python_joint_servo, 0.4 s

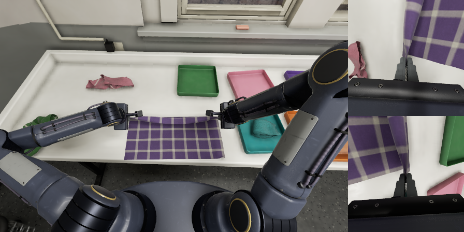R joints 1 35 -5 122 -125 15 22, 481 -227 79, 48 0 -88, 88 1 48, 2. L joints 60 70 74 124 -119 71 -21, 476 226 79, 49 0 -87, -87 -2 -49, 3. Torso joints 594. Base. Head 0 56. Camera 44 1 746, 56 0 -83, 0 -100 0
right.servo_j([0.021, 0.608, -0.092, 2.138, -2.175, 0.260, 0.377])
right.gripper.move(0.002)
left.servo_j([1.045, 1.223, 1.290, 2.162, -2.076, 1.240, -0.363])
left.gripper.move(0.003)
torso.move(0.594)
base.move(0.000, 0.000, 0.000)
head.move(0.001, 0.979)

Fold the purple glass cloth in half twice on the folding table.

right.servo_j([0.073, 0.603, -0.036, 2.156, -2.260, 0.296, 0.441])
right.gripper.move(0.001)
left.servo_j([1.050, 1.224, 1.288, 2.176, -2.090, 1.240, -0.352])
left.gripper.move(0.001)
head.move(0.000, 0.979)
